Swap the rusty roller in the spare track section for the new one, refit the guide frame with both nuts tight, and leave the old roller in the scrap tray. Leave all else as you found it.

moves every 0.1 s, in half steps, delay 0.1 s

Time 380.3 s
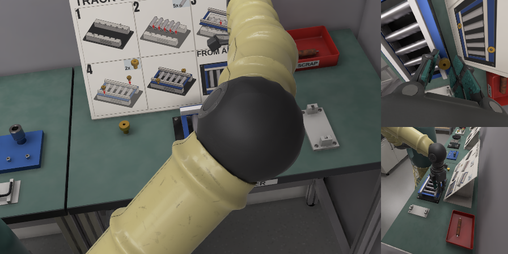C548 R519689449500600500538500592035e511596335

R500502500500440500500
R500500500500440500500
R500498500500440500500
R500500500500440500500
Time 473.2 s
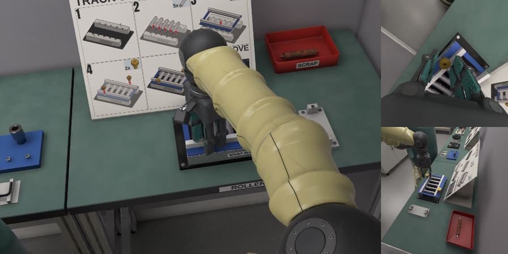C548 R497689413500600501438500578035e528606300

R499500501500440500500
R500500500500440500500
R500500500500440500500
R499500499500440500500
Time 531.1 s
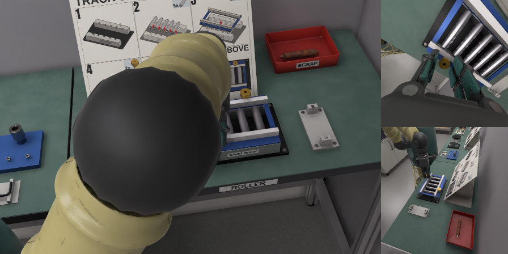C548 R497690413500600502583499555035e489570310

R499500501501440499500
R500500500500442500500
R501500499499440499500
R499500501499440499500
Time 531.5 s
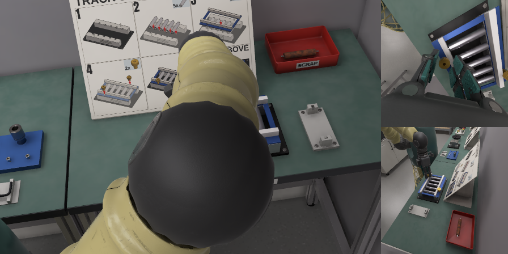C548 R497690413501600502549498587035e498576306

R499500501500440500500
R500500500500440500500
R499500499500442500500
R497500500499442499500
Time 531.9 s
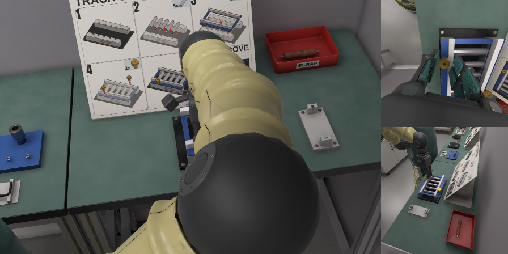C548 R496690413500600502506498600035e507583303

R500500500500440497500
R503500500501440499500
R500500500500440500500
R499500501499440499500
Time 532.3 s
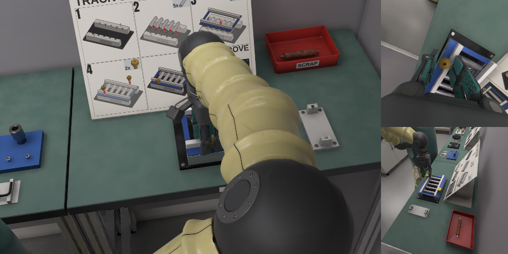C548 R497690413500600502460498592035e514590301

R499500501499440499500
R500500500500440500500
R500502500500442500500
R499500501499442499500
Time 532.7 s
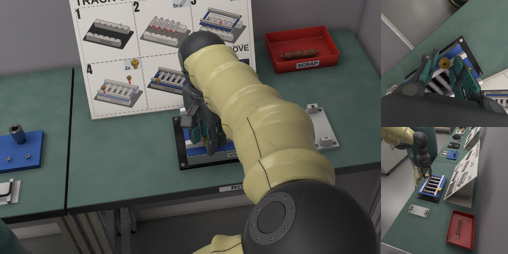C548 R497690413500600502423499564035e520597300

R497500503499440499500
R500500500500440500500
R501502499500440500500
R500500500501440499500
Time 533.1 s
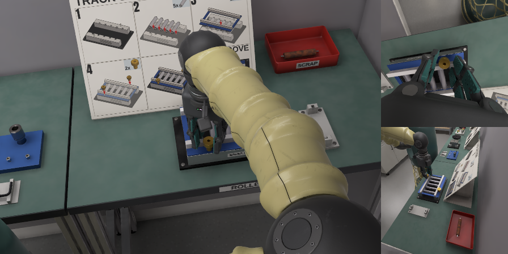C548 R497690413500600502403500523035e525603299

R499500501499440499500
R500498500499440499500
R500500500500454500500
R499500499500480500500
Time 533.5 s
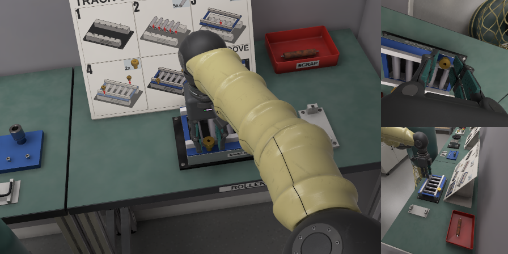C548 R497690413500600502402501480035e529608299

hold
hold
R500500500500500500500
hold
hold
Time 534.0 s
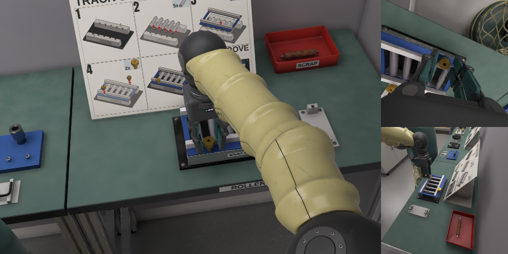C548 R497690413500600502402501479035e529608299

R499500501
hold
hold
R500500500500500500465
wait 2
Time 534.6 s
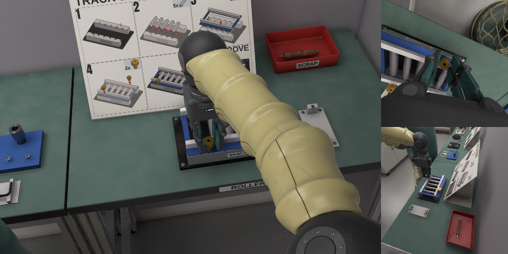C548 R497690413500600502402501479023e529608299

hold
hold
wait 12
R500500500500508500500
R500500500500520500500
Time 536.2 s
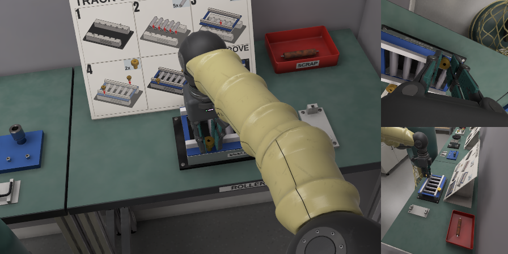C548 R497690413500600502402501481022e529608299

R500500500500528500500
R499500501500530500500
R499500501500530500500
R500500500501530501500
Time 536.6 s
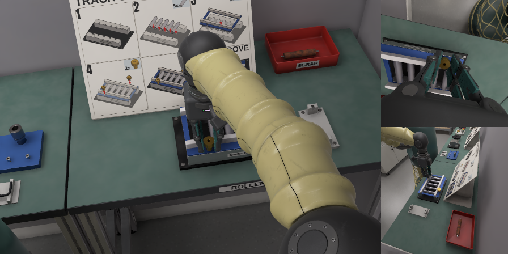C548 R497690413501600502400501503022e527605299

R500500500501530501500
R500500500500530500500
R499500501500530500500
R499500501500530503500
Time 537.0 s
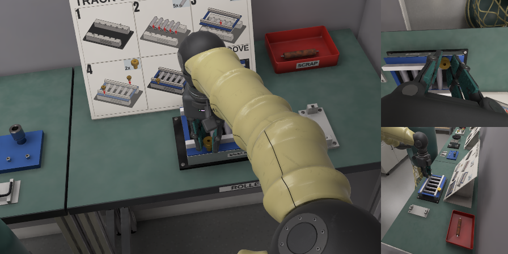C548 R497690413501600502403500526022e524602299

R499500501500530503500
R500500500501530501500
R500500500501530501500
R500500500500530500500
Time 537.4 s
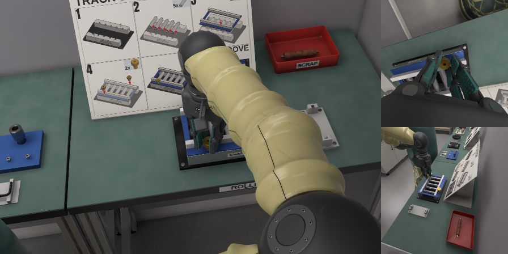C548 R497690413500600502412500548022e522599300

R499500501500530500500
R499500501501530501500
R500500500501528501500
R500500500501528501500
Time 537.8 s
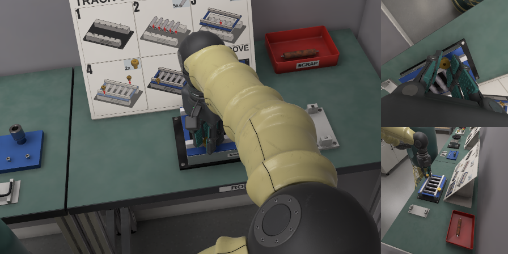C548 R497690413501600502425499566022e519595300

R500500500501524501500
hold
hold
R499498501501506501500
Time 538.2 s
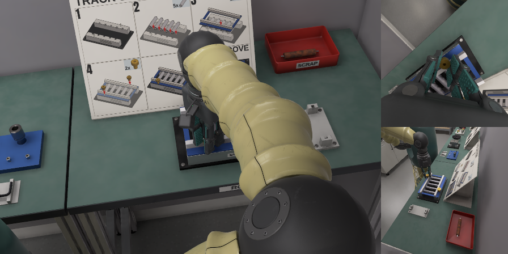C548 R497690413501600502433499574022e518594300

R499500501501532501500
R499500501501558501500
R499500501501570501500
R499500501501572501500
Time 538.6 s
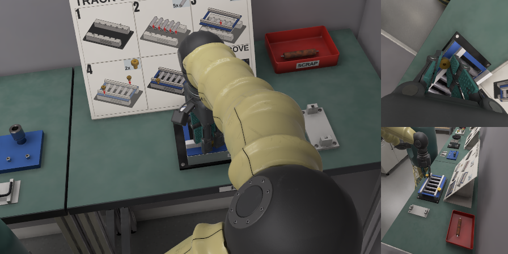C548 R497690413501600502465499594022e513588302

R499500501501572501500
R500500500501572501500
R499500501501572501500
R499500501501572501500
